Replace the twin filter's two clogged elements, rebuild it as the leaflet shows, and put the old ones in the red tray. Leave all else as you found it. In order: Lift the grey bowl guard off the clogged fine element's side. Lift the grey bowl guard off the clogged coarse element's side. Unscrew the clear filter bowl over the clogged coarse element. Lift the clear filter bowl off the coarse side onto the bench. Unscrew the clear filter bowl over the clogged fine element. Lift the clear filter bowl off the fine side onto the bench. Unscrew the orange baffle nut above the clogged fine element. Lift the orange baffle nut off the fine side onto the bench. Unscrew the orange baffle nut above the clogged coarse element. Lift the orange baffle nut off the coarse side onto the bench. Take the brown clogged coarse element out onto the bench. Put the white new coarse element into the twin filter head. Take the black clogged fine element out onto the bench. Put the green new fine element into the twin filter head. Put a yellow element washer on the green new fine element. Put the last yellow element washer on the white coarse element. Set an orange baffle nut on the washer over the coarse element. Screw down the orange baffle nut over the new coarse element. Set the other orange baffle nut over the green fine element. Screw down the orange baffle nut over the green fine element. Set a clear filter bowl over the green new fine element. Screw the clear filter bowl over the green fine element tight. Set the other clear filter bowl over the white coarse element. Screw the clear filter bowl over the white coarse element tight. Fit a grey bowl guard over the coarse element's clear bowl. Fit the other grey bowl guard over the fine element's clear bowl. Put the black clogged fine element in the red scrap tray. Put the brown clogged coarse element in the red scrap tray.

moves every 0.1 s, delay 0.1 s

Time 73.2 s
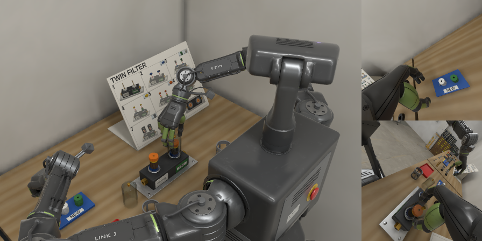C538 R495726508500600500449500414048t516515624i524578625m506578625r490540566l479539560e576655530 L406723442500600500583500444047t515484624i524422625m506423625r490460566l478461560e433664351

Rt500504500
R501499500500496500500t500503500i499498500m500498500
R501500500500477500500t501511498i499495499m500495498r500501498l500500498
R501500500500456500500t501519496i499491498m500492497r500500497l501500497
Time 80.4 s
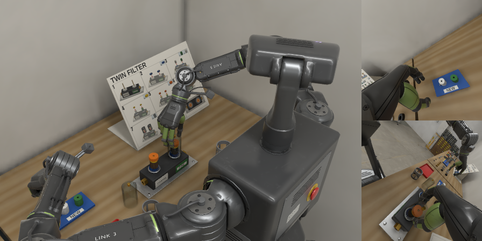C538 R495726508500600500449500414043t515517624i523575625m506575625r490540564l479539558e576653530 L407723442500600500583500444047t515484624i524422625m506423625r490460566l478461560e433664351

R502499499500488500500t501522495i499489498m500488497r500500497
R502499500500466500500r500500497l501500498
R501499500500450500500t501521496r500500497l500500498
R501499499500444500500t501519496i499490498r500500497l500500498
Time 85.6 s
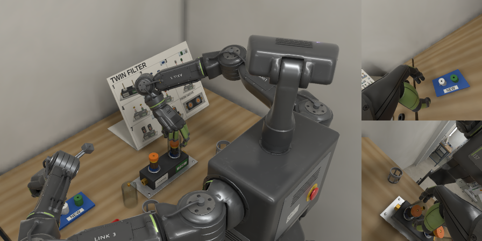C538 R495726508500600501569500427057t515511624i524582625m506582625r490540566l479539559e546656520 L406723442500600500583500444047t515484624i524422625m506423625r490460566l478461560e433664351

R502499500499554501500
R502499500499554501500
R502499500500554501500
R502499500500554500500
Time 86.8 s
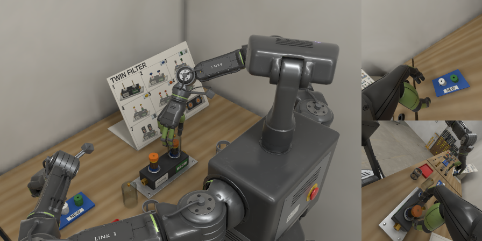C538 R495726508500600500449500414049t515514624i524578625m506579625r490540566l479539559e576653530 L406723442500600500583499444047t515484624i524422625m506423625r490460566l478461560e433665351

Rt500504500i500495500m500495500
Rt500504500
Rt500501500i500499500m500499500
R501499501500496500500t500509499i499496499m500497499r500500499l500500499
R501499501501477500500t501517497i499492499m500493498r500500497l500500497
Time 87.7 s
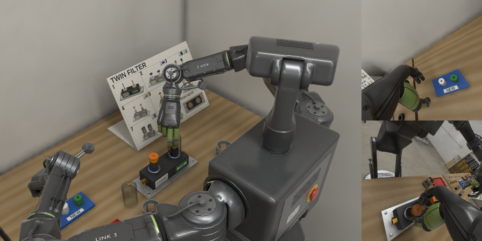C538 R495726508500600500520500402042t516519624i524576625m506576625r490540562l479539555e558656525 L406723442500600500583499444047t515484624i524422625m506423625r490460566l478461560e433665351

R502499500501444500500i498487498r500500497l500500498
R502499500501444500500t500519496i498488498m500490498l500500498
R502499500501445500500t500517496i498489498m500491498r500501497l500500498
R502498500501444500500t500516497i499490498m500492498l500501498e476490484
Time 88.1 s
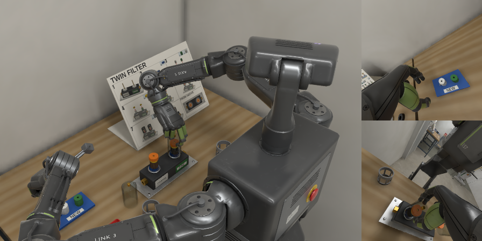C538 R495725508499600500586500448042t516518624i524576626m506575625r490540559l479540553e543656518 L406723442500600500583500444047t515484624i524422625m506423625r490460566l478461560e433665351

R502498500501444500500t500515497i499491498r500501498
R501498500501445500500m500493498r500501498l500501499
R501498500500445500500l500501499
R501498500500445500500
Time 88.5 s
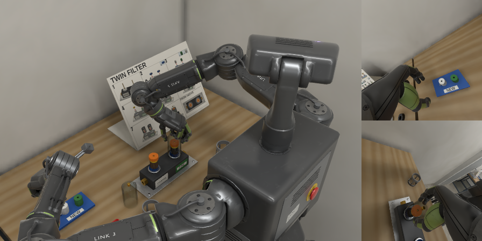C538 R495725508500600500596500527043t515518624i524576625m506575625r490542557l478541551e539651515 L406723442500600500583499444047t515484624i524422625m506423625r490460566l478461560e433664352

R502498500501444500500t500517497i499490499m500492498r499501499
R502497500501444500500e513479504
R501497500500444500500
R501497500500445500500
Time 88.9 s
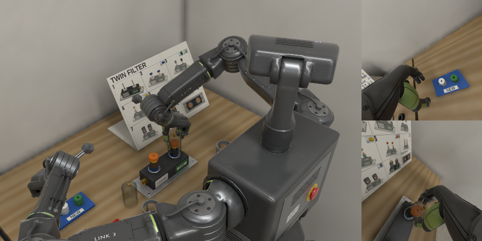C538 R495725508500600500553500585043t515518624i524575626m506575625r490542556l478542551e545643517 L406723442500600500583499444047t515484624i524422625m506423625r490460566l478461560e433665352

R501497500500445501500
R502497500500444501500t500515497i499492498m500493498r500501500
R501497500500444500500e542490515
R501497499500445500500t499514498e548499517
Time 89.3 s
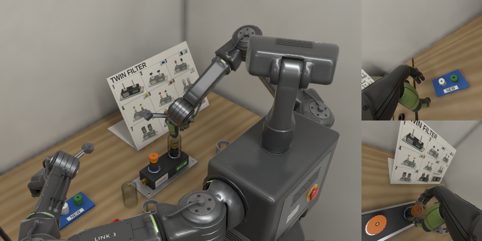C538 R495725508500600500474500597043t515518624i524576626m506575625r490543556l478542551e560638523 L406723442500600500583500444047t515484624i524422625m506423625r490460566l478461560e433665351

R502496499500445501500t499515497e554508517
R502497500500445501500t500517497i499491499e552506512
R502499501500448501500t501518497i499491499m500492498
R501499502500467501500
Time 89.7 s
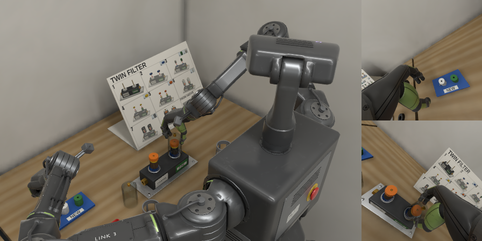C538 R496724508501600501408500539043t514517624i524575625m506575625r490543556l478542551e580639527 L407723442500600500583500444047t515484624i524422625m506423625r490460566l478461560e433665351

hold
hold
R500499500t502517497
R501498500
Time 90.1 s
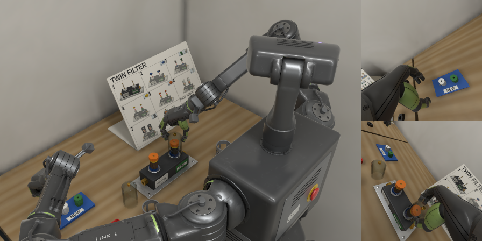C538 R495724508500600500404500529042t514517624i524575625m506575625r490543556l478542551e582639527 L406723442500600500583500444047t515484624i524422625m506423625r490460566l478461560e433665352

R501495500
R501490500t502516497m501493498e503499500
R501481499e509500501
R502472499e514500501
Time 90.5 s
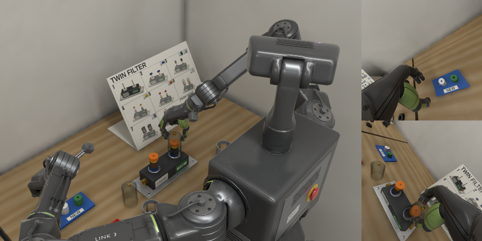C538 R495720508500600500405500530043t514517624i524575625m507575625r490543556l478542551e584639527 L406723442500600500583500444047t515484624i524422625m506423625r490460566l478461560e433664351

R502467500e512494498
R503468501e511488496
R512475508500502500500e518491496
R523485516500506500500e531504500
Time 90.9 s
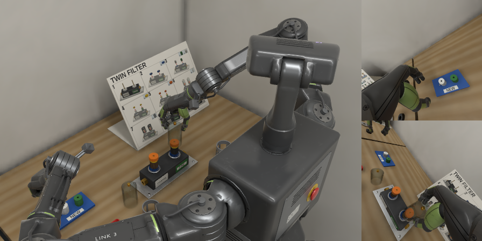C538 R497708510500600500405500531043t515517624i524575625m507575625r490543556l478542551e591635526 L406723442500600500583499444047t515484624i524422625m506423625r490460566l478461560e433665351

R531504522499508500500e534520502
R533521525500509500500e534528503
R530535523500509500500e526533502
R525540519500509500500e519531501
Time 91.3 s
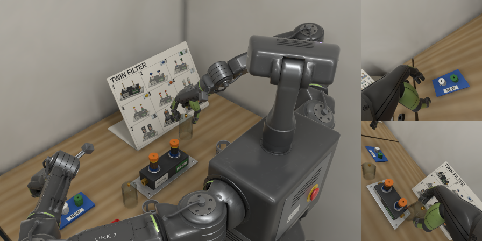C538 R508713518500600500409500541043t515517624i524575625m507575625r490543556l478542551e605646527 L407723442500600500583500444047t515484624i524422625m506423625r490460566l478461560e433665352

R523543517500509499500
R521542516501509500500
R518540513501508500500e509524500
R515536509500507500500e505522500
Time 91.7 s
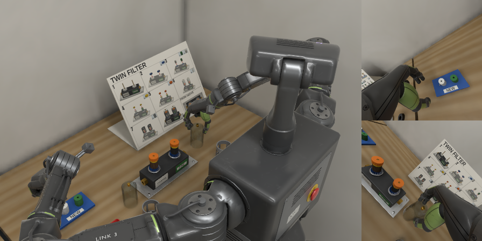C538 R518731526500600500415500553043t515517624i524575625m507575625r490543556l478542551e610657527 L407723442500600500583500444047t515484624i524422625m506423625r490460566l478461560e433665352

R508525505500504500500
R503513501
R500504499
Rt503516497
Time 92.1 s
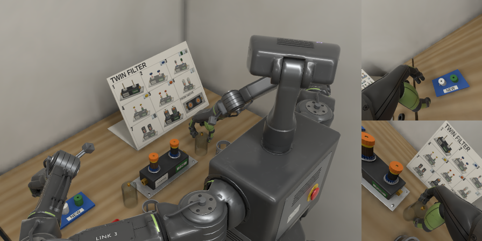C538 R520741528500600500418500557043t514517624i524575625m507575625r490543556l478542551e611661527 L407723442500600500583500444047t515484624i524422625m506423625r490460566l478461560e433665352

R501501499t503518497m499493498
R501501499
Rt502514498i499493499m500494499
R501500499t501505500i500498500m501498500
R501499499t500499500i500501500m501501500
Rt500497500i500503500m500503500
Rt500495500i500505500m500505500
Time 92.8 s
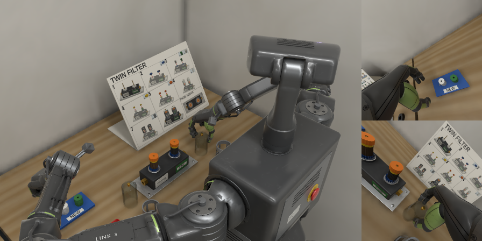C538 R520741528500600500418500557046t515516624i524576626m507576625r490543556l478542551e611661527 L407723442500600500583500444047t515484624i524422625m506423625r490460566l478461560e433665352

Rt500493500i500508500m500508500r500498503l500499504
Rt500495500i500506500m500506500r500499503l500499503
Rt500498500r500498506l501498506
Rr500500504l501499503
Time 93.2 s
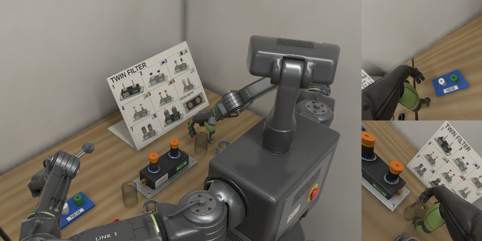C538 R520741527500600500418500557059t514509624i524584626m507584625r490542559l478540554e611661527 L407723442500600500583500444047t515484624i524422625m506423625r490460566l478461560e433665352

Rr500500504l500500503
Rr500500502l500500502
Rr500500502
Rr500500502l501500501
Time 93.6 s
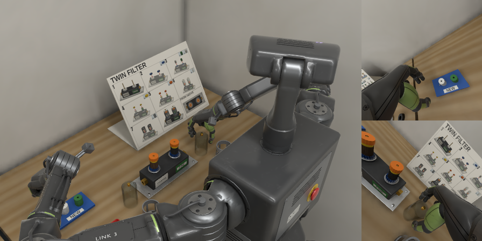C538 R520741527500600500418500557060t514509624i524584626m507584625r490541565l478539559e611661527 L407723442500600500583500444047t515484624i524422625m506423625r490460566l478461560e433665352

R500499499l501500501
R499499499r500499501
hold
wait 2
R501495500
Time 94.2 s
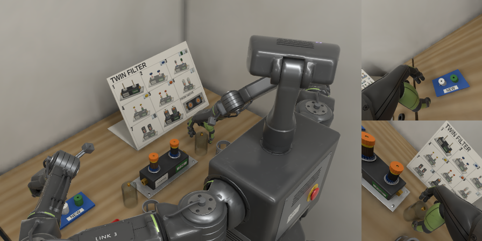C538 R520741527500600500418500557060t514509624i524584626m507584625r490540566l479539559e610661527 L407723442500600500583500444047t515484624i524422625m506423625r490460566l478461560e433665352

R501490499
R501483499
R499477498500501500500
R494474494500508500500
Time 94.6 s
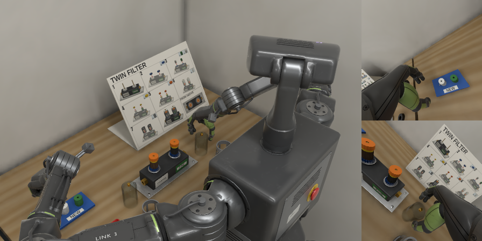C538 R520734527500600500418500557060t514509624i524584626m507584625r490540566l479539559e612659526 L407723442500600500583500444047t515484624i524422625m506423625r490460566l478461560e433665352

R487474488500515500500
R479480483500518500500
R474486479500519500500
R473490477500519500500e443491506
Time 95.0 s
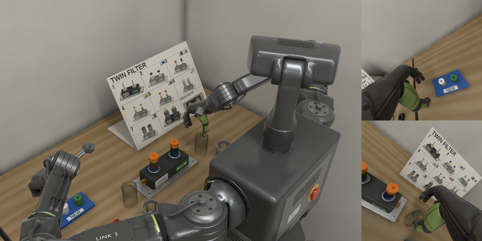C538 R512726521500600500434500576060t514509624i524584626m507584625r490540566l479539559e598656530 L407723442500600500583500444047t515484624i524422625m506423625r490460566l478461560e433665352

R473490477500519500500
R473490477500519500500
R474493477500519500500
R479503482500518500500
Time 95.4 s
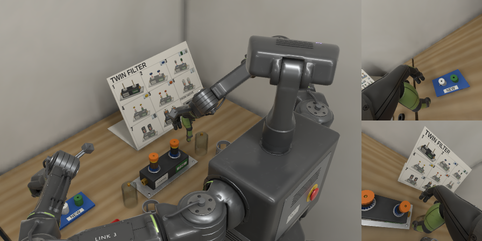C538 R500723512500600500458500591060t514509624i524584626m507584625r490540566l479539559e573653529 L406723442500600500583500444047t515484624i524422625m506423625r490460566l478461560e433665352

R485513487500517500500
R492517493500511500500
R498514497500507500500
R502507500500522500500
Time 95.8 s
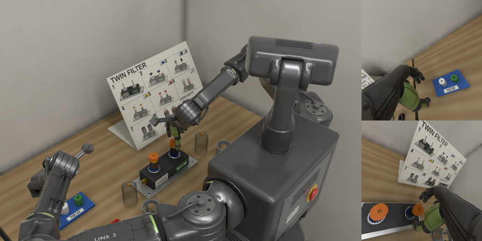C538 R495729508500600500479500598060t514509624i524584626m507584625r490540566l479539559e561657527 L406723442500600500583500444047t515484624i524422625m506423625r490460566l478461560e433665352

R502502500500541500500e467503487
R500500499500551500500e458488480
R500499499500553499500e460476477
R500497500500554500500e467479478
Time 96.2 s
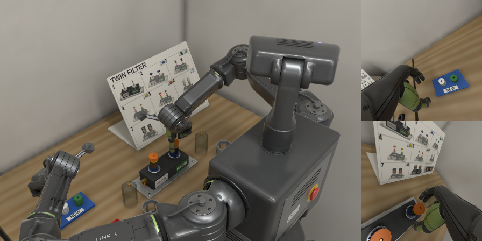C538 R495730508500600500550500586060t514509624i524584626m507584625r490540566l479539559e546654520 L406723442500600500583500444047t515484624i524422625m506423625r490460566l478461560e433664352

R501498500500554500500e475491482
R502498500500554500500
R502499501499553500500
R502499501499553500500
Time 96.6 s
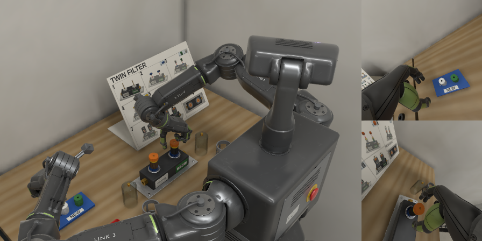C538 R495729508500600500597500524060t514509624i524584626m507584625r490540566l479539559e539654515 L406723442500600500583500444047t515484624i524422625m506423625r490460566l478461560e433665352

R501499500500552500500e501513501
R501499500500552500500
R501499500500553501500
R502499501500553501500
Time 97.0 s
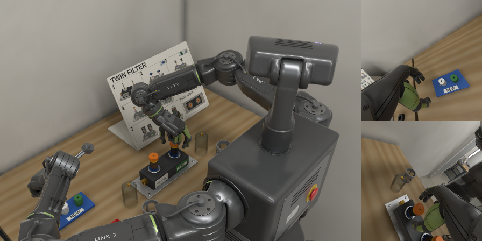C538 R495729508500600500586500448060t514509624i524584626m507584625r490540566l479539559e541659517 L406723442500600500583500444047t515484624i524422625m506423625r490460566l478461560e433665351

R502500501500553500500e523504515 Le499500501
R502500501500553500500
R502499500500553501500
R502498500500553501500
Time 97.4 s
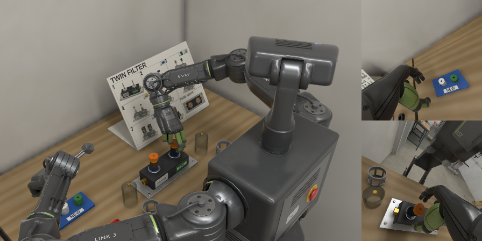C538 R495730508501600501523500403060t514509624i524584626m507584625r490540566l479539559e554660524 L406723442500600500583500444047t515484624i524422625m506423625r490460566l478461560e433665351

R502498500500553501500
R502499500500553501500
R501499500500550501500
R501499499499531501500
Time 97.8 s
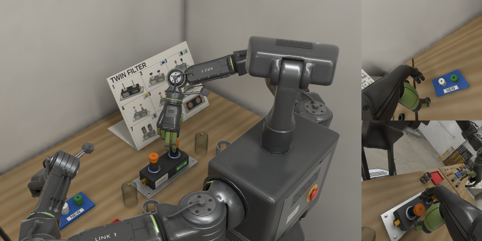C538 R495729508501600500452500412060t514509624i524584626m507584625r490540566l479539559e573658530 L407723442500600500583500444047t515484624i524422625m506423625r490460566l478461560e433665351

hold
R501499499500501501500
hold
Rt501506500i499495500m500494500
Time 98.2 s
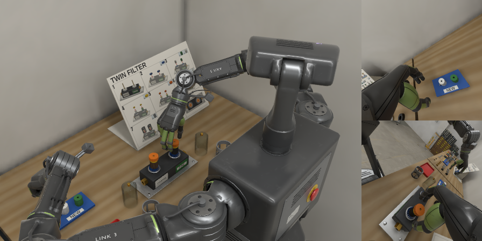C538 R495729508500600499449500414060t514509624i524584626m507584625r490540566l479539559e576658530 L406723442500600500583499444047t515484624i524422625m506423625r490460566l478461560e433665351

R502499499t501512500i499488500m500488500
Rt500512500i500488500m500488500
Rt500511500i500487500m500488500
Rt500509500i500494500m500495500
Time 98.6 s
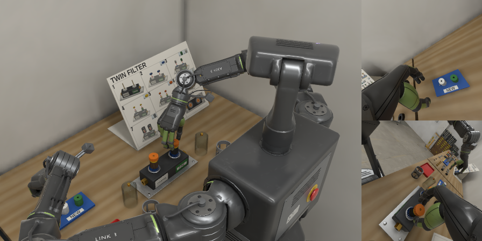C538 R495729508500600500449500414030t515523625i524569626m507568625r490540566l479539559e576658530 L407723442500600500583500444047t515484624i524422625m506423625r490460566l478461560e433665351

Rt500503500i500494500m500495500
Rt500502499i500497499m500499499
Rt501510497i499494498m499495498r500500498l500500498
Rt502519495i499491497m499492497r500500497
Rt502520494i499491497m500492497r500500497l501500497
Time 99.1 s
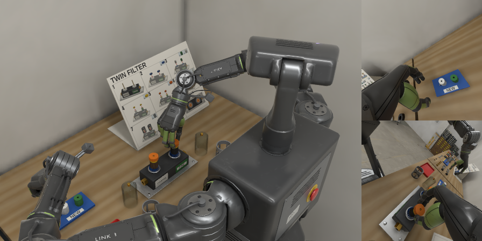C538 R495729508500600500449500414025t515525624i524566625m506566624r490540563l479539557e576658530 L407723442500600500583500444047t515484624i524422625m506423625r490460566l478461560e433665351

R501499500500496500500t502521494i499489497m500491497r500500497
R501499500501477500500r500500497l501501498
R501499499501456500500r500500497l500500498
R501499499500446500500m500490497r500500497l500500498
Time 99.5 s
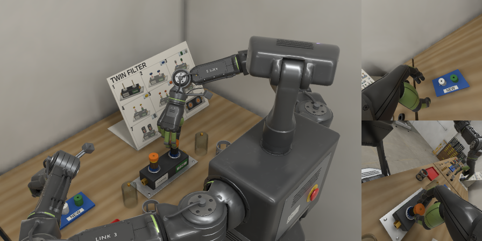C538 R495729508500600500480500402025t516526624i524566625m506566625r490540560l479540555e568660529 L407723442500600500583500444047t515484624i524422625m506423625r490460566l478461560e433665351

R501499499500445500500
R502499499501444500500t501520494i498489497m500491497r500501497l500501498
R502499500501444500500
R502499500501443499500t500519495l500501498
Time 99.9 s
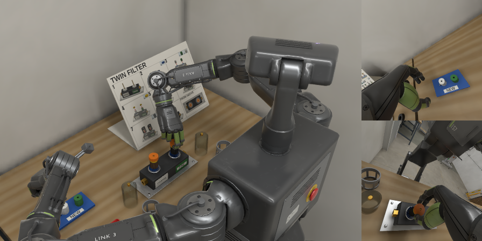C538 R495729508499600500558500418025t516526624i524565625m506565625r490541557l478541552e550662522 L406723442500600500583500444047t515484624i524422625m506423625r490460566l478461560e433665351

R502499500501443499500e467492480
R502499500501443500500t500518495i498490497m500492497r500501499l500501499e473482482
R502500500501443500500m500493497
R502500500501444500500t500517496i498491498r500502499
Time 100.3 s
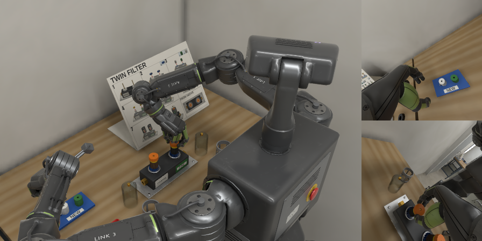C538 R495729508500600500599500488025t516525624i524565625m507565625r490542556l478542551e539656516 L406723442500600500583500444047t515484624i524422625m506423625r490460566l478461560e433664351

R501499500501444500500
R501499500500443501500m500494498e502481499
R501500500500444501500t500516495
R501500500501444501500t500515496i499491498
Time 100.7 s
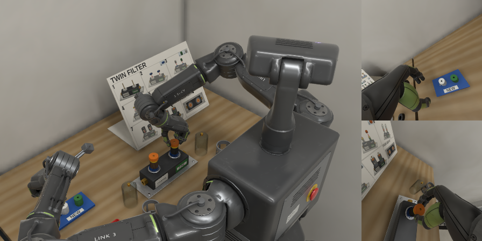C538 R495729508500600500576500565025t516526624i524566626m507566625r490543556l478542551e540649515 L406723442500600500583500444047t515484624i524422625m506423625r490460566l478461560e433664352

R501499500501443500500t500514496i499492498
R501499500500443500500t500515496e525489513
R501499500500445500500
R501499500500445501500
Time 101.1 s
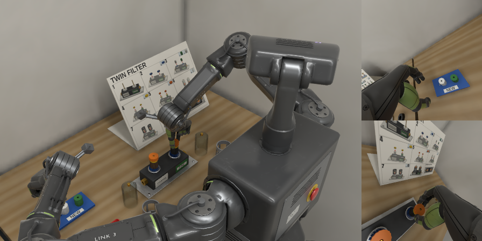C538 R495729508500600500503500600025t515525624i524565626m507566625r490543556l478542551e550643520 L406723442500600500583499444047t515484624i524422625m506423625r490460566l478461560e433664352

R501499500500444501500
R501499499500444500500e549501518
R501500499500444500500e554511518
R501500499500444500500
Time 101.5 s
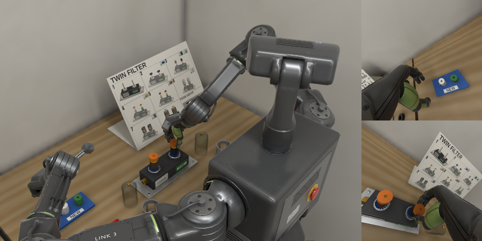C538 R495729508501600500421501562025t514526624i524565626m507566625r490543556l478542551e570643527 L406723442500600500583500444047t515484624i524422625m506423625r490460566l478461560e433664352

R502499499500447501500
R501499500500467501500
R501499500
R501499500499499500500
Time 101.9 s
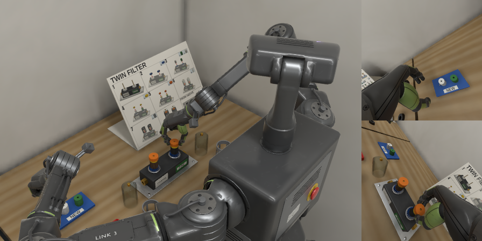C538 R495729508500600500403500526025t514526624i524565626m507566625r490543556l478542551e580642528 L406723442500600500583500444047t515484624i524422625m506423625r490460566l478461560e433664352

hold
R501499500500500500500t502515496i499491497
Rt502511497i499493498m500494498
R501499499500501500500t500504499i499498499m500498499
R501499499500504500500t499499500i500501500m500501500e499506501
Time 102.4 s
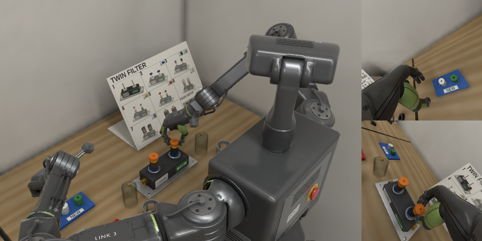C538 R495729508500600500404500526026t515525624i524566625m507566625r490543556l478542551e580642528 L406723442500600500583500444047t515484624i524422625m506423625r490460566l478461560e433664352

R501499499500510500500t500497500i500503500m500503500e500514503
R502499500500517500500t500496500i500505500m500505500e499520504
R502500500500531500500t501494500i500508500m500507500r500498504l500498504
R501500500500545500500t501497500i500506500m500505500l500499503
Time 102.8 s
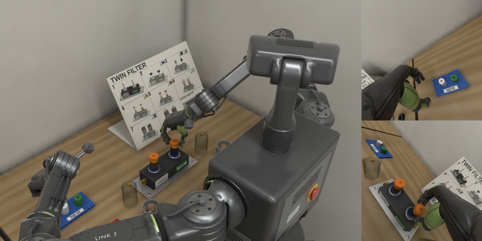C538 R495729508500600500419500558039t514519624i524573626m507573625r490542558l478540553e579649529 L407723442500600500583500444047t515484624i524422625m506423625r490460566l478461560e433664352

R500499500500552500500t501499500i500503500r500498507l501498505
R500499499500554500500l501500503
R501499499500554500500t500501500r500500504l500500503
R501499499500554499500r500500502l500500502e454506484
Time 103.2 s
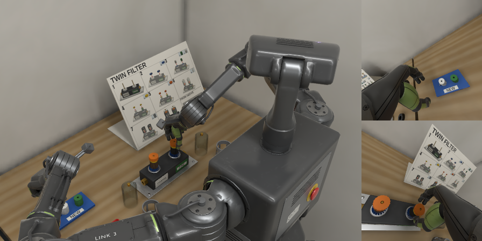C538 R495729508499600499485501599040t515520624i524574625m507574625r490540564l478540557e561653526 L406723442500600500583500444047t515484624i524422625m506423625r490460566l478461560e433664352

R501500500500555499500i500499500r500500502e457505482
R501499499500555499500l500500501e460495479
R502499499500555499500l500500501e464489478
R501498500500554499500e471490480
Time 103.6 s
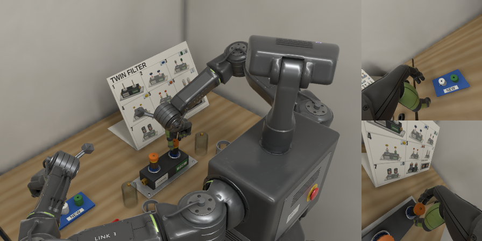C538 R495729508500600500553500585039t515520624i524574625m507574625r490540565l478540558e544652518 L406723442500600500583499444047t515484624i524422625m506423625r490460566l478461560e433664352

R501498500500554500500l501499501e477497484
R501499500500555500500
R501499500500554500500
R501500500499553500500
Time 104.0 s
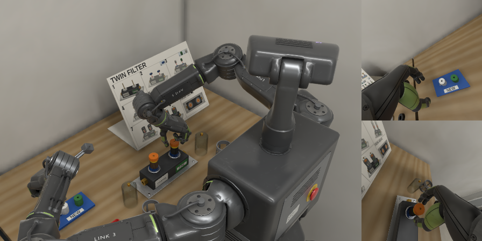C538 R495729508500600500599500511039t515520624i524573625m507574625r490540566l479539559e538654515 L406723442500600500583500444047t515484624i524422625m506423625r490460566l478461560e433664352

R502499501500553500500
R502499501500554500500
R502499500500555500500
R502499500500555501500e523504515
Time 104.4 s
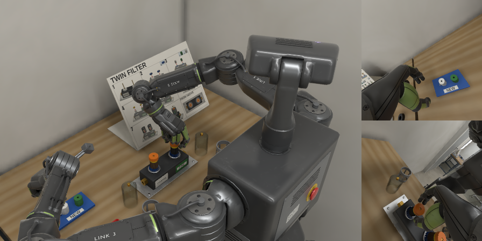C538 R495729508501600500583500444039t515520624i524573625m507574625r490540566l479539559e543659518 L406723442500600500583500444047t515484624i524422625m506423625r490460566l478461560e433664351

R502499500500554501500
R501499500500553501500
R501499500500554501500
R502499501500554501500
